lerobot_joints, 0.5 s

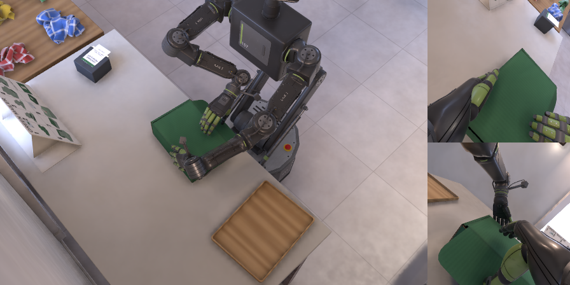R joints 95 -3 -114 120 25 -101 123, 402 92 889, 47 7 -88, 87 14 47, 96, tips 14 -8 122, 21 106 124, 4 107 126, -13 107 121, -28 104 102. L joints 79 14 -72 29 111 -99 -1, 534 104 890, -82 -25 -52, -55 61 57, 27, tips 55 -104 75, 26 -142 99, 5 -150 106, -17 -145 98, -40 -123 85. Torso joints 355. Base. Camera 1124 794 2506, -36 -35 -87, -72 70 1
{"right_j1.pos": 95.4, "right_j2.pos": -3.5, "right_j3.pos": -114.4, "right_j4.pos": 120.4, "right_j5.pos": 25.5, "right_j6.pos": -100.8, "right_j7.pos": 123.0, "right_grip.pos": 100, "right_thumb_x.pos": 14.0, "right_thumb_y.pos": -8.3, "right_thumb_z.pos": 122.2, "right_index_x.pos": 20.9, "right_index_y.pos": 105.9, "right_index_z.pos": 124.0, "right_middle_x.pos": 4.2, "right_middle_y.pos": 106.6, "right_middle_z.pos": 125.5, "right_ring_x.pos": -12.5, "right_ring_y.pos": 107.0, "right_ring_z.pos": 121.4, "right_little_x.pos": -27.7, "right_little_y.pos": 104.1, "right_little_z.pos": 102.3, "left_j1.pos": 79.0, "left_j2.pos": 13.9, "left_j3.pos": -71.7, "left_j4.pos": 28.6, "left_j5.pos": 110.8, "left_j6.pos": -98.8, "left_j7.pos": -1.1, "left_grip.pos": 28, "left_thumb_x.pos": 55.4, "left_thumb_y.pos": -103.8, "left_thumb_z.pos": 74.8, "left_index_x.pos": 26.4, "left_index_y.pos": -141.8, "left_index_z.pos": 99.3, "left_middle_x.pos": 4.7, "left_middle_y.pos": -150.1, "left_middle_z.pos": 106.3, "left_ring_x.pos": -17.4, "left_ring_y.pos": -145.2, "left_ring_z.pos": 97.5, "left_little_x.pos": -40.1, "left_little_y.pos": -122.8, "left_little_z.pos": 84.9, "t1.pos": 354.7, "forward.pos": 0.0, "left.pos": 0.0, "turn_left.pos": 0.0}

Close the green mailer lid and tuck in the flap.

{"right_j1.pos": 90.6, "right_j2.pos": -2.4, "right_j3.pos": -117.2, "right_j4.pos": 118.4, "right_j5.pos": 14.8, "right_j6.pos": -103.1, "right_j7.pos": 121.3, "right_grip.pos": 100, "right_thumb_x.pos": 17.9, "right_thumb_y.pos": -8.8, "right_thumb_z.pos": 123.1, "right_index_x.pos": 20.9, "right_index_y.pos": 105.9, "right_index_z.pos": 124.0, "right_middle_x.pos": 4.2, "right_middle_y.pos": 107.2, "right_middle_z.pos": 124.9, "right_ring_x.pos": -13.0, "right_ring_y.pos": 106.6, "right_ring_z.pos": 121.7, "right_little_x.pos": -27.7, "right_little_y.pos": 104.1, "right_little_z.pos": 102.5, "left_j1.pos": 78.9, "left_j2.pos": 13.7, "left_j3.pos": -71.7, "left_j4.pos": 28.1, "left_j5.pos": 110.7, "left_j6.pos": -98.7, "left_j7.pos": -1.5, "left_grip.pos": 27, "left_thumb_x.pos": 55.5, "left_thumb_y.pos": -104.2, "left_thumb_z.pos": 75.0, "left_index_x.pos": 27.2, "left_index_y.pos": -143.4, "left_index_z.pos": 96.8, "left_middle_x.pos": 4.7, "left_middle_y.pos": -153.1, "left_middle_z.pos": 102.4, "left_ring_x.pos": -17.2, "left_ring_y.pos": -144.3, "left_ring_z.pos": 97.4, "left_little_x.pos": -40.1, "left_little_y.pos": -122.7, "left_little_z.pos": 85.0, "t1.pos": 357.1, "forward.pos": 0.0, "left.pos": -0.1, "turn_left.pos": 0.0}
